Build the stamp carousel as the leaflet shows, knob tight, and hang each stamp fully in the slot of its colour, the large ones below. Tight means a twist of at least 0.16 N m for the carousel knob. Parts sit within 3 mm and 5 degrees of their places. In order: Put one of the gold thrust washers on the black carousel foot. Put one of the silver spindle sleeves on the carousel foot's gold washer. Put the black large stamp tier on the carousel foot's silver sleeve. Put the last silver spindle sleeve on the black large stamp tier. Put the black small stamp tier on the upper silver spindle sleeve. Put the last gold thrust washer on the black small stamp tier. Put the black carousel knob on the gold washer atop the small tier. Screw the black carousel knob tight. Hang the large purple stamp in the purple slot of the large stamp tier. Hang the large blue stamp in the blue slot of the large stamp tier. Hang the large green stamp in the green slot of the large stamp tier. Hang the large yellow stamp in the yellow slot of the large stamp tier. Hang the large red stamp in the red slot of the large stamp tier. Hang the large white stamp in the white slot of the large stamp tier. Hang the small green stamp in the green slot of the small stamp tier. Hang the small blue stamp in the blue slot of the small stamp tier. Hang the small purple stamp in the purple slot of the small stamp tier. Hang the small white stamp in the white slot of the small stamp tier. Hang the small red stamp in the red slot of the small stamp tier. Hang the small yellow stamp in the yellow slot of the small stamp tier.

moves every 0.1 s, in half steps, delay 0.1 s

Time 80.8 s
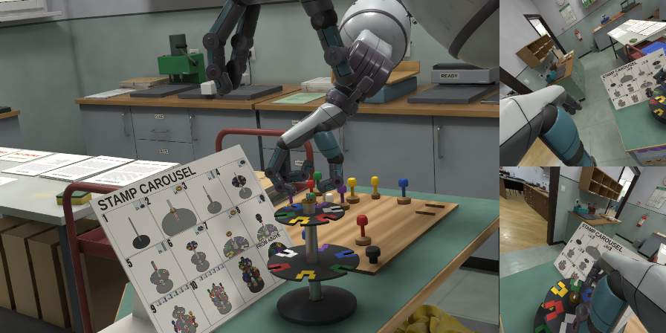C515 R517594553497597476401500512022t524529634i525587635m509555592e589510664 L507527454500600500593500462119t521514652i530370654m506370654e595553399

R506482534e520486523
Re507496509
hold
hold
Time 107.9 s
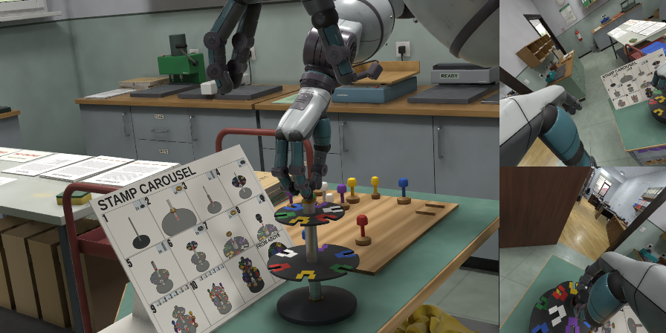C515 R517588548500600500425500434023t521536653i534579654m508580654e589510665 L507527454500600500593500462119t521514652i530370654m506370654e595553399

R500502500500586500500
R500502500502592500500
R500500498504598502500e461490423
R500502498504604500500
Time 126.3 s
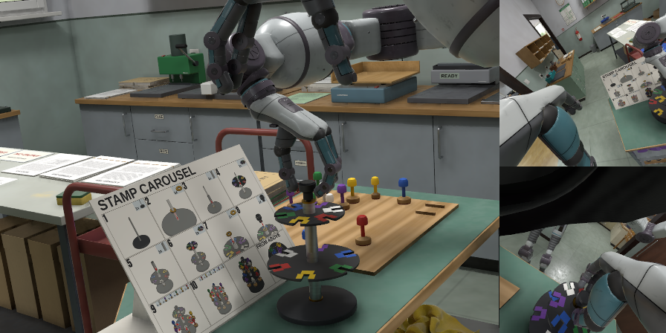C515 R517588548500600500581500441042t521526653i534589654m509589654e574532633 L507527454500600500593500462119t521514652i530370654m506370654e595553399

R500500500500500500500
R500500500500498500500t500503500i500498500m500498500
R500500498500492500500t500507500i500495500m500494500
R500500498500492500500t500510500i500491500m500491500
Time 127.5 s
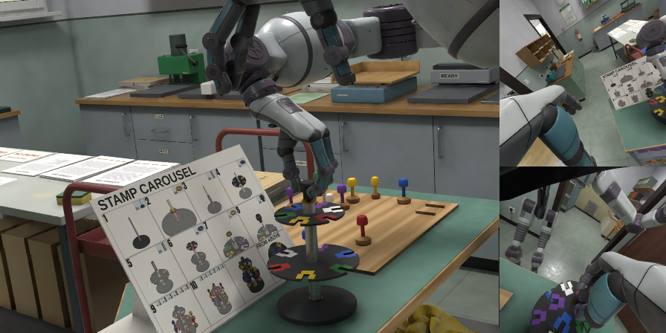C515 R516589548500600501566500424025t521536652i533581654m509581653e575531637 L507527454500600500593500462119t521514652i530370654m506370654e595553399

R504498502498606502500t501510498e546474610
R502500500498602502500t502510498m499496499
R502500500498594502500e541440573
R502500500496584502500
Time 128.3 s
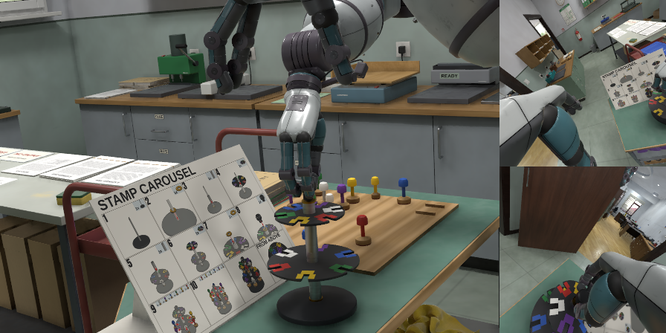C515 R517588548501600500451500413024t521536653i534581654m508580654e588510663 L507527454500600500593500462119t521514652i530370654m506370654e595554399

R500500498500556502500
R500502500500558502500
R500502500500562502500e495490486
R500502498502570500500e485530489
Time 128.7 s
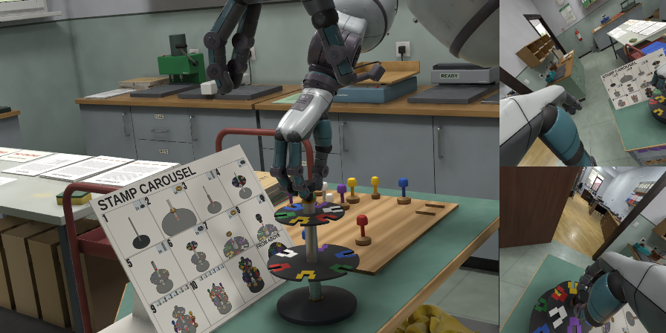C515 R517588548500600499420500440024t521536653i533580655m508580654e590495659 L507527454500600500593500462119t521514652i530370654m506370654e595553399

R498502500502582500500e475550482
R498502498502590502500
R498502498502600502500e463504429
R498502498504602500500
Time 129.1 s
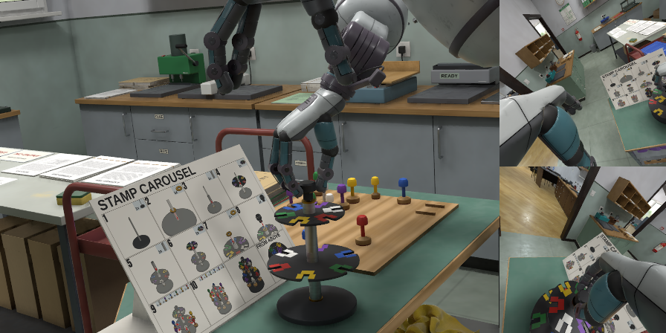C515 R517588548500600499400500494024t522536653i534581655m508580654e586502655 L507527454500600499593500462119t521514652i530370654m506370654e595553399

R498502498504592500500e462496409
R498502500504574500500
R498502500504560500500
R498502500504548498500e482506447
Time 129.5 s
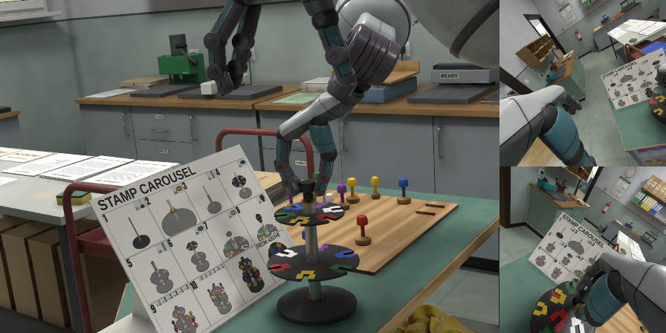C515 R517588547499600499414500551024t521536653i533580655m508580654e579501640 L507527454500600500593500462119t521514652i530370654m506370654e595553399

R498502500502528498500
hold
hold
hold
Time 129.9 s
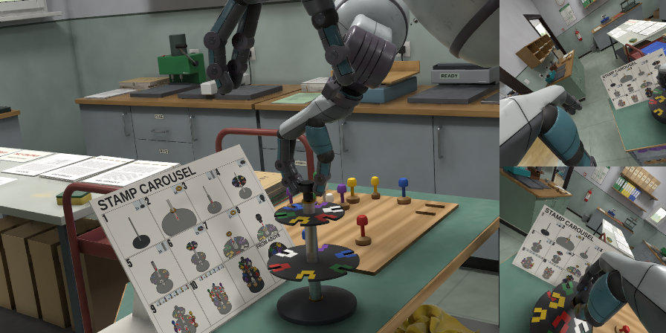C515 R517588547500600499424500565023t521536653i533580655m508580654e577502633 L507527454500600500593500462119t521514652i530370654m506370654e595553399

R498502502502506500500t502508498i499497499m500497499e496510496
R498502502502510500500t501503500i500499500m500499500e494520496
Rt499500500i500501500m500501500
Rt500499500
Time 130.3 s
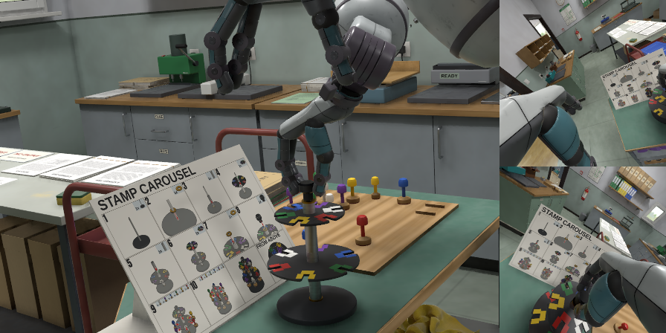C515 R517588547499600500427500568025t521535653i533580655m508580654e576504633 L507527454500600500593500462119t521514652i530370654m506370654e595553399

R500502500i500502500m500502500
R500502500500496498500t500500499
R500502500500478500500t500498500i500503500m500504500e504518526
R500500500500456500500t500494500i500506500m500506500
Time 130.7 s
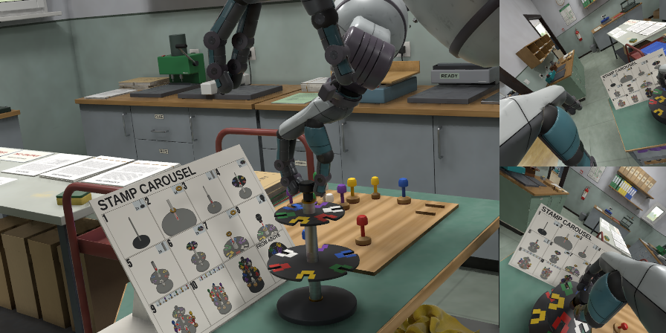C515 R517588547500600500426500567028t521533653i533582655m508582654e576505633 L507527454500600500593500462119t521514652i530370654m506370654e595553399

R502502504500428500500t501492500i500507500m500507500
R500498504500406500500t501494500e536494589
R502500504498394500500e543500599
R502498502498392500500m501501500
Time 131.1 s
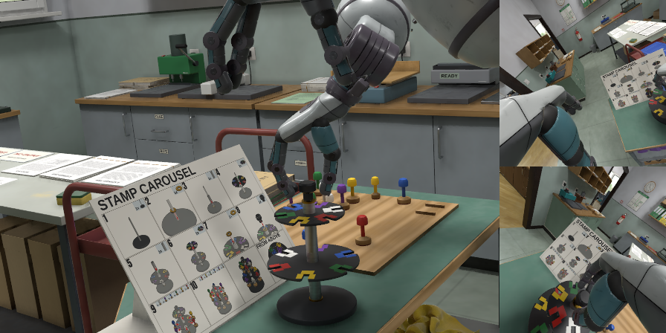C515 R517589547500600502402500519042t521526653i533589655m508589654e580506645 L507527454500600500593500462119t521514652i530370654m506370654e595554399

R502500502496398500500e540510581
R498498502496408500500
R496496502496420500500
R498498502496430500500
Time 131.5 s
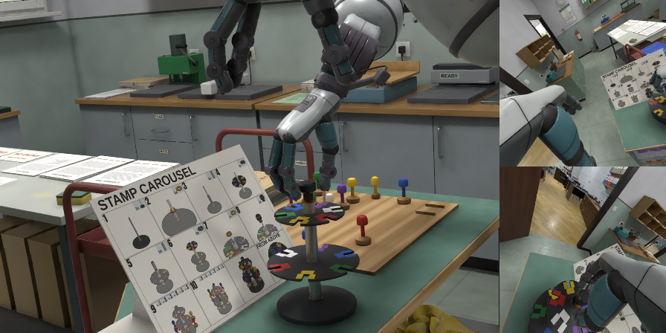C515 R517589548500600502412501453043t521526653i533589655m509589654e587507660 L507527454500600500593500462119t521514652i530370654m506370654e595554399

R498498502496436500500
R500500502498438498500
R500500500498438498500
R498500500498438498500
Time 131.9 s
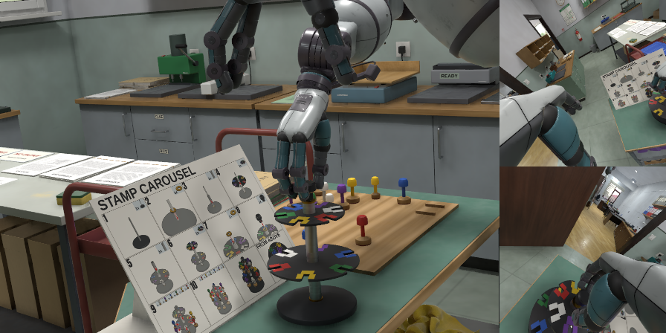C515 R517589548499600501442501419043t521526653i533589655m509589654e589512665 L507527454500600500593500462119t521514652i530370654m506370654e595553399

R498500500498432498500
R498500500498424498500
R498500500498416498500
R498500500500412498500
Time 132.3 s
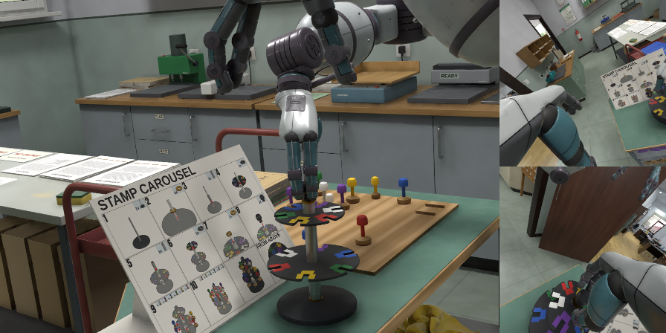C515 R517589548499600500487500401043t521526653i533590655m509590654e587526663 L507527454500600500593500462119t521514652i530370654m506370654e595553399

R498500498500404498500e460538417
R500500496502396498500
R500498496502406498500e457504399
R500500496502426498500t500501500
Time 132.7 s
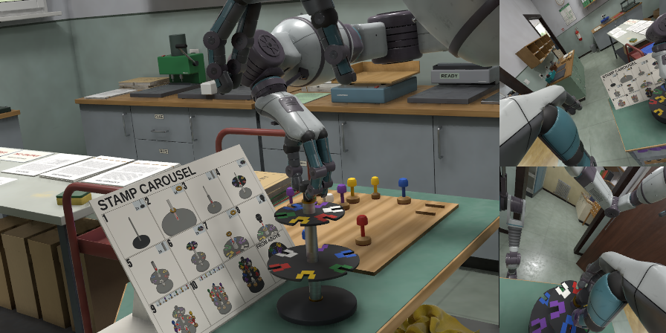C515 R517589548499600499553500415043t521526653i533590655m509590654e579536648 L507527454500600499593500462119t521514652i530370654m506370654e595553399

R500498498502454498500
hold
hold
hold
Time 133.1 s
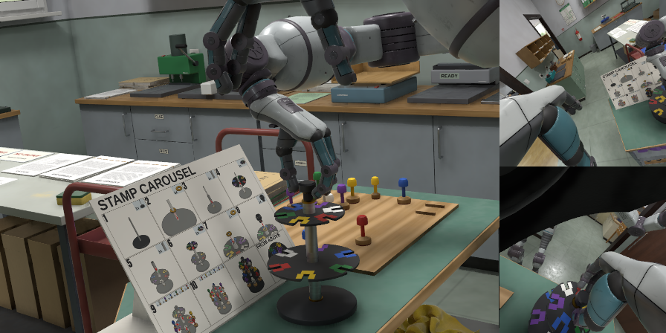C515 R517589548500600499573500432043t521526653i533590655m509590654e575536636 L507527454500600500593500462119t521514652i530370654m506370654e595553399

R500500502500494500500t500501500i500498500m500499500
R498500500500490500500t500504500i500495500m500496500
Rt500508500i500492500m500492500
R500500500t500510500i500490500m500490500
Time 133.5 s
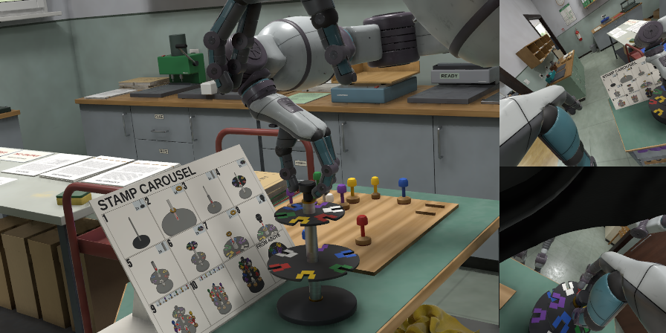C515 R516589548500600500576499435038t522528653i533586655m509587654e575536635 L507527454500600500593500462119t521514652i530370654m506370654e595553399

Rt500509500i500494500m500495500
R500500502500502500500t500504500i500495500m500495500
R500500500500520500500t500501499i500498499m500498499e508494523
R500500500500544500500t501505498i499496498m499496498
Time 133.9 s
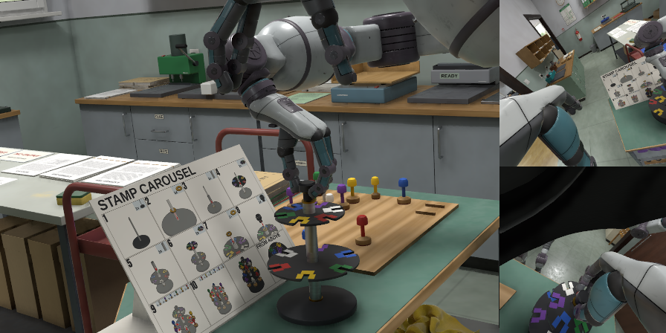C515 R516589548500600500575500434025t521535654i534580655m509581655e574536635 L507527454500600500593500462119t521514652i530370654m506370654e595553399

R502500504500574500500t501511497i499495498m499495498
R502502504500596500500i499494498e541496603
R502500504498602502500i499494499m500495499
R502500502498600502500t502510498m500494498e546462593
